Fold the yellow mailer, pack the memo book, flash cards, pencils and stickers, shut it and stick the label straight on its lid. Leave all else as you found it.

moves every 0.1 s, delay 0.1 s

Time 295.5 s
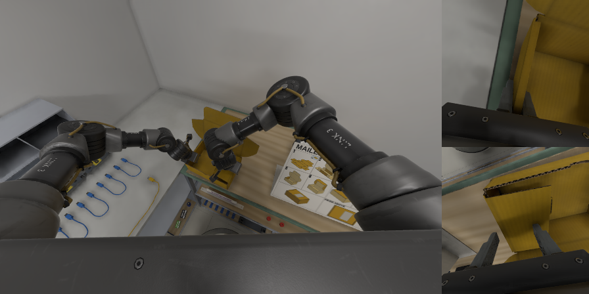C554 R513669336518593531412500548063e545568331 L464686361519591538589500455010e401590317 E499554

R503513503502500498500
R503512503502500499497
R503512503502500499500
R503512503502500499497
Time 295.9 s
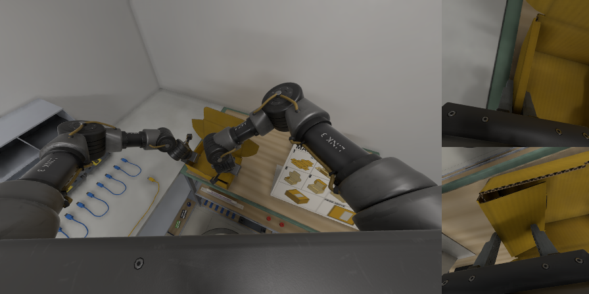C554 R514673337519592534412500548057e544572330 L464686361519591538589500455010e401590317 E499554

R503511503502500498500
R503511502502500498497
R502510501
R502510500501500499497
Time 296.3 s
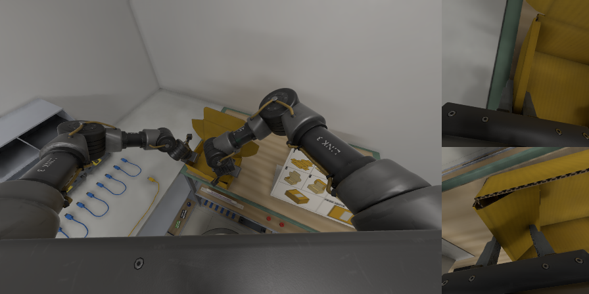C554 R515677337521591537412501548051e542575329 L464686361519591538589500455010e401590317 E499554

R503510500
R504510500500500500497
R504509500
R504508499500500500497
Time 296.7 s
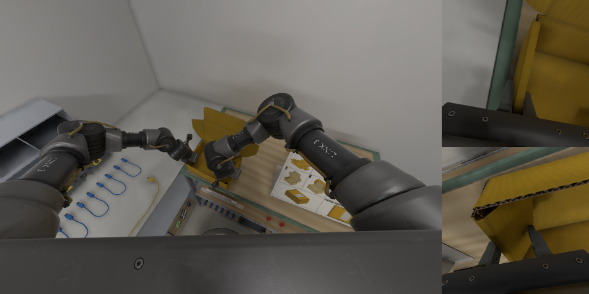C554 R516680337521590538412500548046e543578328 L464686361519591538589500455010e401590317 E499554

R504508499e498503499
R504507499500500500497
R504505499
R504504498500500500497
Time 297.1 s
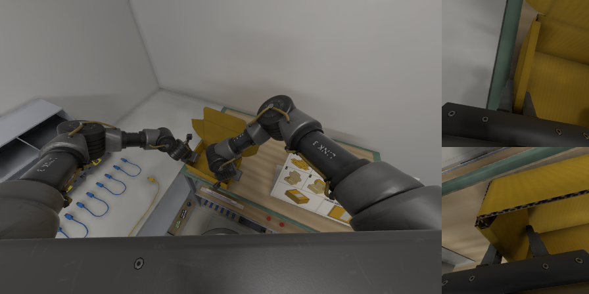C554 R517683336521590538412500548040e543578328 L464686361519591538589500455010e401590317 E499554

R504504498
R503503499499500499497
R503503500
R502502500499500500497
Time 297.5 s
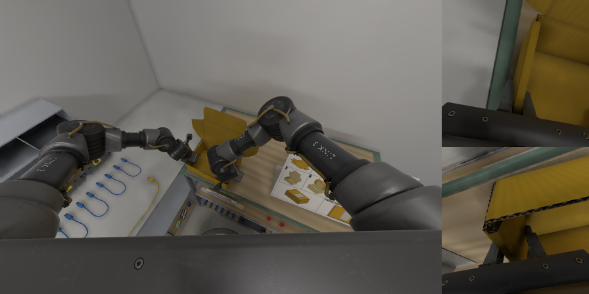C554 R518683335521590538412500548035e543579328 L464686361519591538589500455010e400590317 E499554

R502502500500500500500
R502501500500500500497
hold
R502501500499501499497
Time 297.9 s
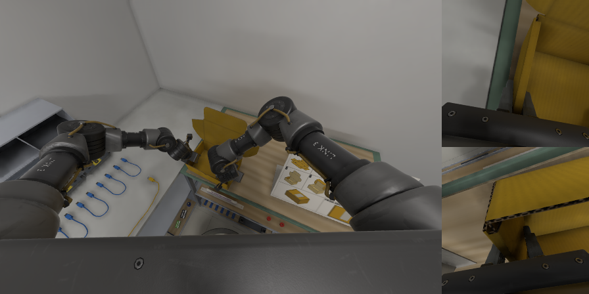C554 R518684335520590538412500548031e543579328 L465686361519591538589500454010e401590317 E499554

hold
R503501500500500499497
hold
R503501501500500499497
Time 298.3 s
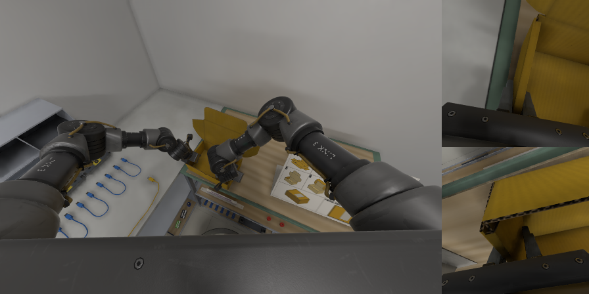C554 R518684335521590538412500548027e543579328 L465686361519591537589500454010e401590317 E499554

hold
R503501500499500499497
hold
hold
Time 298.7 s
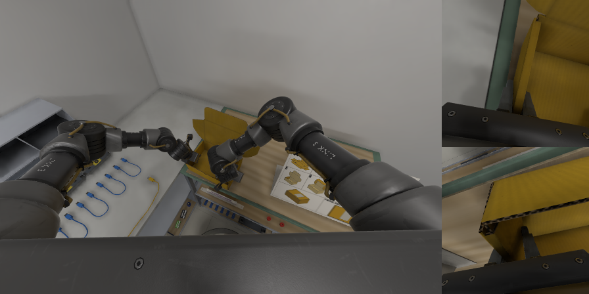C554 R518684335520590539412500548024e543579328 L465686361519591537589500454010e401590317 E499554

hold
hold
R503501500499501499497
hold
hold
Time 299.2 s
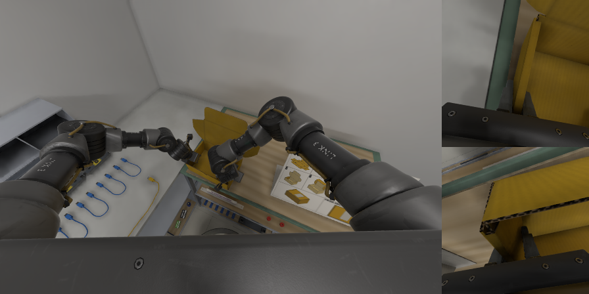C554 R518684335520590538412499548023e544579328 L465686361519591537589500454010e401590317 E499554

hold
R503502500499500498495
hold
hold
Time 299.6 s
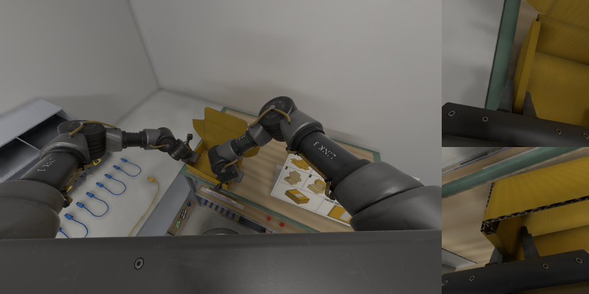C554 R518684335520590539412499548021e544579328 L465686361519591537589500454010e401590317 E499554

hold
R502502501499500498495
hold
hold
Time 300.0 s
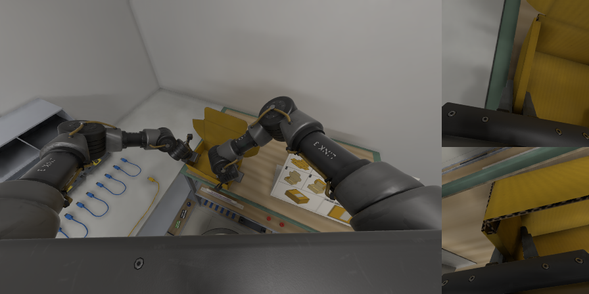C554 R518684335520590539412499548021e543579328 L465686361519591537589500454010e401590317 E499554

hold
hold
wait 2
R500501501500500500500
hold
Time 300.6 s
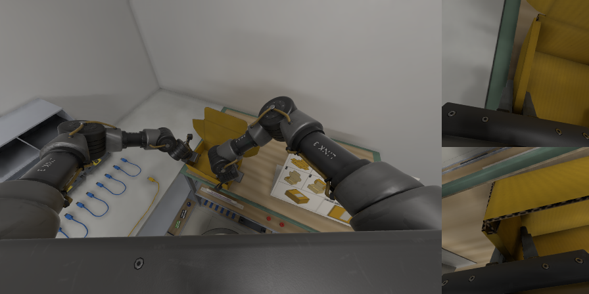C554 R518684335520590539412499548020e544579328 L465686361519591537589500454010e401590317 E499554

R500501501500500500505
hold
hold
hold
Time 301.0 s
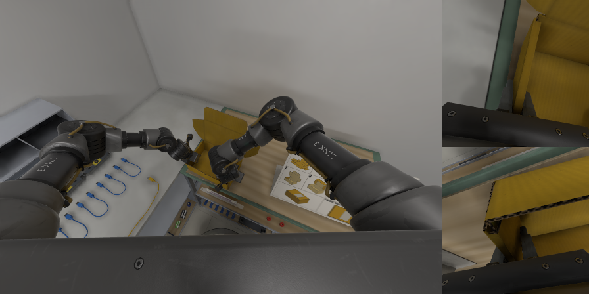C554 R518683335519590539412498548019e544579328 L465686361519591538589500454010e400590317 E499554

R499501501500500500505
hold
R499501501499500499490
hold
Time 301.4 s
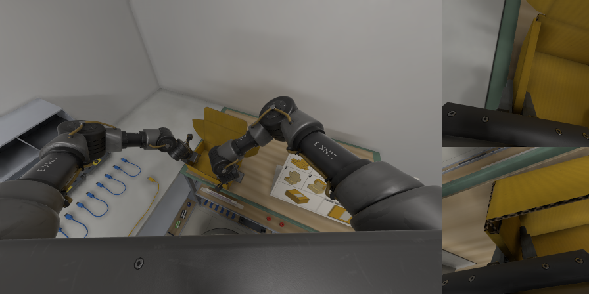C554 R519683335519590539412498548014e544579328 L465686361519591538589500454010e400590317 E499554

hold
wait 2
R497501502500500501497
R497501502500500501497
R497501502500500501497
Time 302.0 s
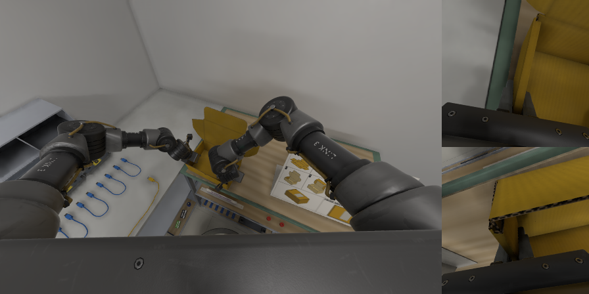C554 R519683335520590539412499548011e544579328 L465686361519591538589500455010e400590317 E499554

R497501502500500500497
hold
hold
R497501502500500501500
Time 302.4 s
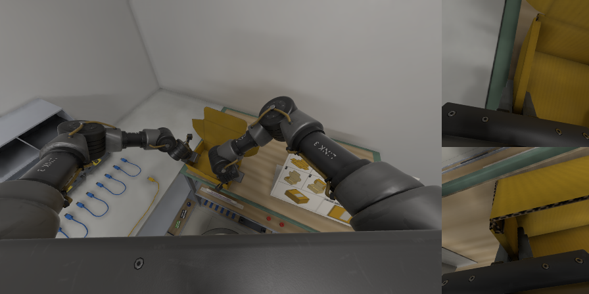C554 R519683335520590539412499548010e543579328 L465686361519591538589500455010e400590317 E499554

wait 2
R497502501499500500500
R497505501499500499500
R498508501
R498511501
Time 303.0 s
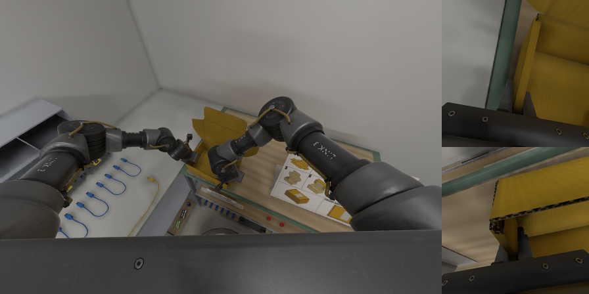C554 R519684335521590539412500547010e543580328 L465686362519591538589500455010e400590318 E499554

R499511501
R499510501
R499509501
R499509501
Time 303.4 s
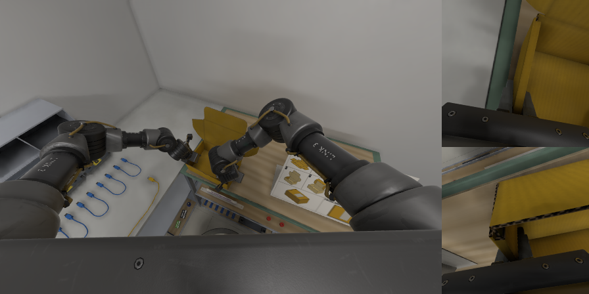C554 R519685335521590537412501547009e544581328 L465686361519591538589500455010e400590318 E499554

R500509501
R500510501
hold
R500510502
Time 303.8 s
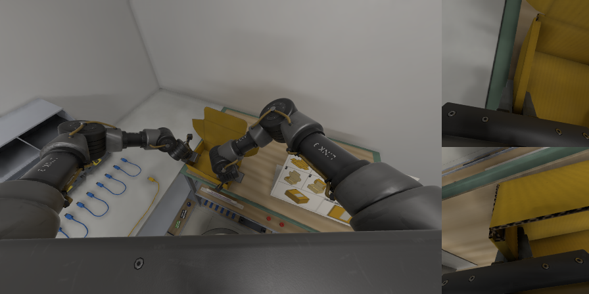C554 R519686335520591536412501547009e544581329 L465686362519591538589500455010e401590318 E499554

hold
hold
R500510502
hold
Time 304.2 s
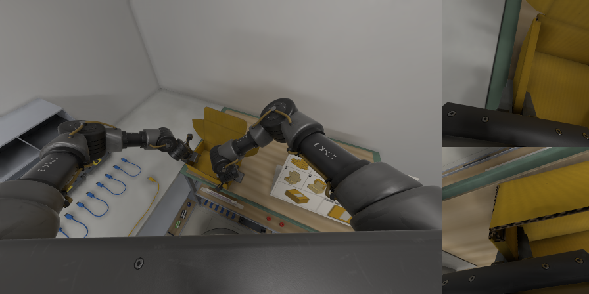C554 R519686335520591536412501548009e545581329 L465686362519591538589500455010e400590318 E499554

hold
hold
R500510502
hold
hold
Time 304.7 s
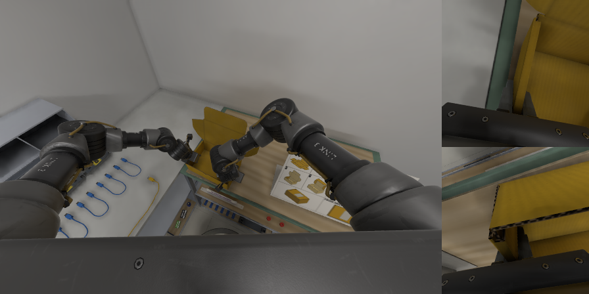C554 R519686335520591536412501548009e545581329 L465686362519591538589500455010e400590318 E499554

hold
L500506501502500499506
L500509501
L500512501
L500515501
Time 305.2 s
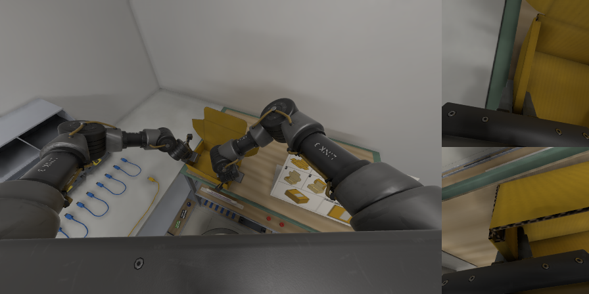C554 R519686335520591536412501548009e545581329 L465686362519591538589500455010e401590318 E499554

R500511503 L500516501
L500517501
L500518501
L500518502
